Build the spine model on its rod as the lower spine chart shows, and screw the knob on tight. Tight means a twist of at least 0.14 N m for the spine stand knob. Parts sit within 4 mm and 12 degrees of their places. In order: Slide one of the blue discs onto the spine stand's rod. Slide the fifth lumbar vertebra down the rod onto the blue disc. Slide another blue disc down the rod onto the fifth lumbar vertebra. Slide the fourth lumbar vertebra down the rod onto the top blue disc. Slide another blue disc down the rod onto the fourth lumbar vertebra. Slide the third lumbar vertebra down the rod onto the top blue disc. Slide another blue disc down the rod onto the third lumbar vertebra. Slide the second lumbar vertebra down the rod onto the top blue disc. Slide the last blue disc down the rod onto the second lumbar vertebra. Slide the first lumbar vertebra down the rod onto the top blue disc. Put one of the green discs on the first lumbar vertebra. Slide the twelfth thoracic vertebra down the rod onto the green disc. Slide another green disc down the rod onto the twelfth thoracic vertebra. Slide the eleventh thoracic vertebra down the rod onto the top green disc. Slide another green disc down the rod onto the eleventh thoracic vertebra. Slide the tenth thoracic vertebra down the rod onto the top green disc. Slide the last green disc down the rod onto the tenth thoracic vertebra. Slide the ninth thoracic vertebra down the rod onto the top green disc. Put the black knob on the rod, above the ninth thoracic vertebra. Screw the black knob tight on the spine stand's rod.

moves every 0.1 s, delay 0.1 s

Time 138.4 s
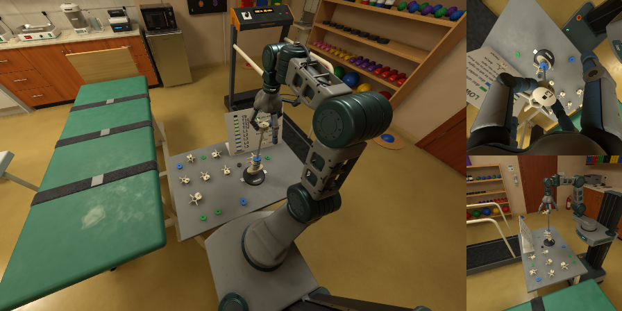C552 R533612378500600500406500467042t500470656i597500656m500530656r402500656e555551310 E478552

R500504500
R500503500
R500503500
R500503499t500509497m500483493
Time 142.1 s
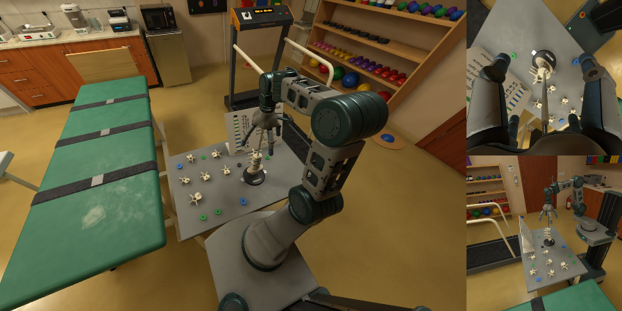C552 R533631378500600500406500467161t500407657i594500657m500592658r406500657e555551311 E478552

R500487499t500512500
R499476499t500511500i489500500m500490499r512500500
R499467499t500510499i490500499m500490499r511500499
R500457497t500511500i489500500m500489500r512500500
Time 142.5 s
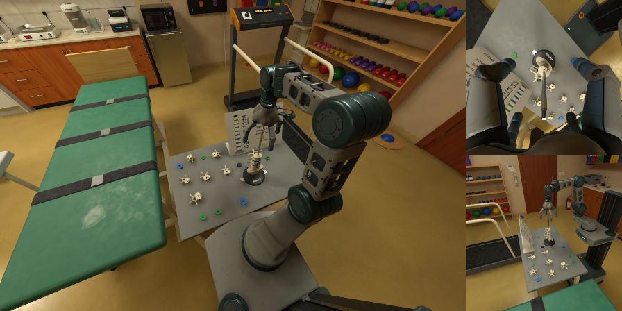C552 R532622378500600500406500467139t500422658i580500658m500580658r421500658e555551310 E478552

R500452494500498500500t500511500i489500500m500489500r512500500
R496450490500496500500t500512500i488500500m500488500r512500500
R491453484499494500500t500511500i489500500m500489500r512500500
R486467473499493500500t500511500i489500500m500489500r512500500
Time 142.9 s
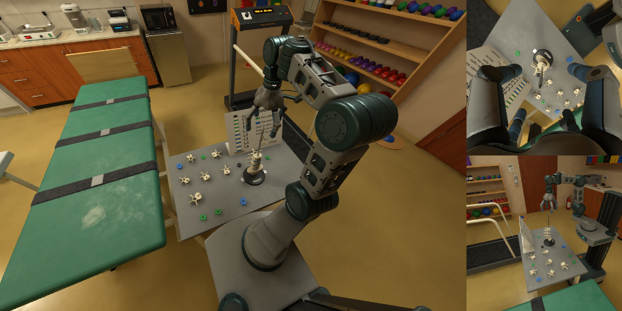C552 R531602374500600501407500462111t500437658i566500658m500566658r436500657e555550306 E478552

R482483461499492500500t500512500i489500500m500489500r512500500
R482500454499492499500t500512500i489500500m500489500r512500500
R481514455499492500500t500512500i488500500m500488500r512500500
R483526460499493500500t500512500i488500500m500488500r512500500
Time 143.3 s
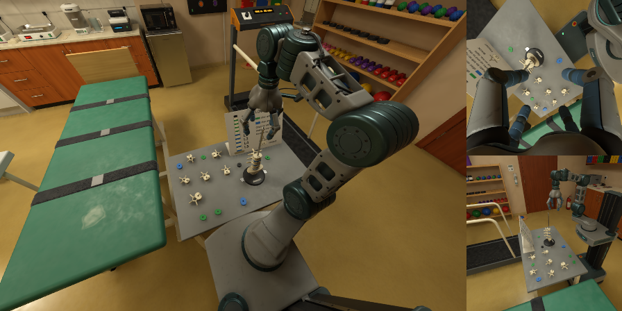C552 R522602355500600500413500451080t500453658i552500658m500552658r451500658e560550296 E478552

R485534464500493500500t500505500i488500500m500488500r506500500
R489540469500493500500t500505500i494500500m500494500r505500500
R490544473499492500500t500502500i494500500m500494500r504500500
R492548479499492500500t500505499i495500499m500495499r506500499e506498495
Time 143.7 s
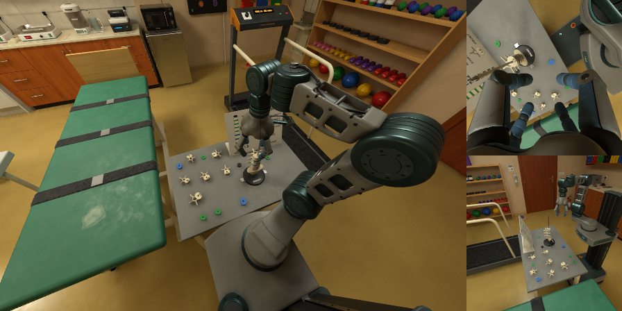C552 R518617344501600500418501443066t500459658i543500658m500543658r457500658e566551290 E478552

R494550484499493501500t500501500i498500500m500498500r501500500
R496552487500493501500i499500500m500499500r501500500
R495554491500493501500
R496555493499493501500t500499500
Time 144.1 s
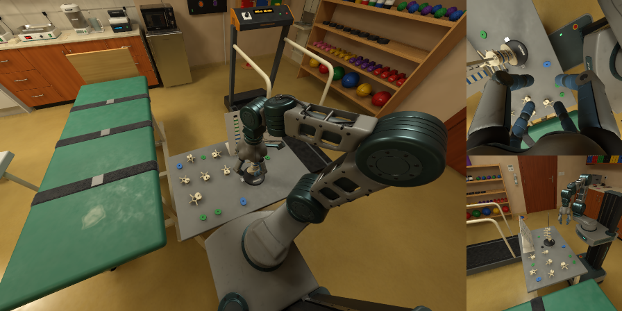C552 R515638338501600500424501435062t500460658i541500658m500541658r460500657e565550292 E478552

R497554494499493501500
R498554495500493501500e475499516
R498554497500493501500e470503516
R500554497500493501500e468508519
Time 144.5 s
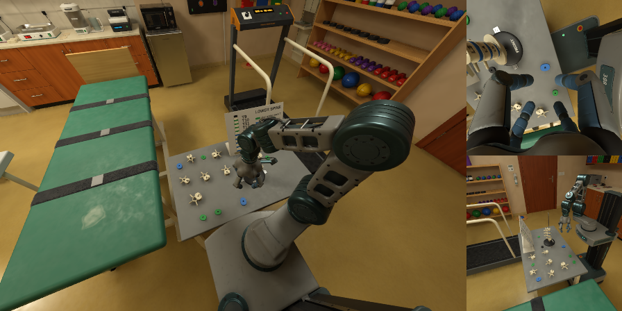C552 R514661336501600499432500427063t500460658i540500658m500541658r460500657e555550300 E478552

R500554499501494501500e468512524
R500554499501494501500e468517526
R500554498500494501500e467522527
R499553498500494501500
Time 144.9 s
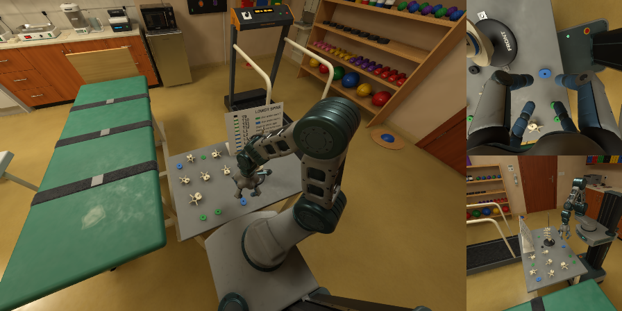C552 R514686336501600500440500420062t500460658i540500658m500541658r460500657e541557311 E478552

R499552499500496501500
R499545500500498501500
R499536500
R500524499
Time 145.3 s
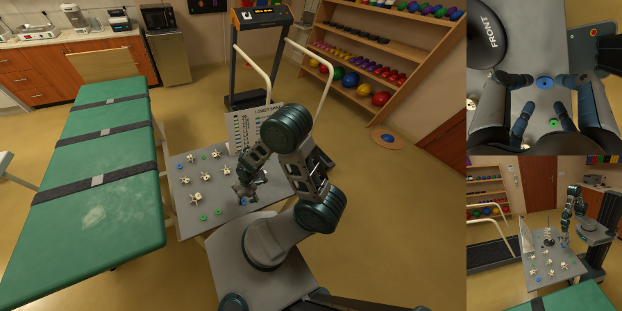C552 R514702336501600499443500418062t500460658i540500658m500541658r460500657e529568322 E478552

R499514499
R500506500
R500502500
hold
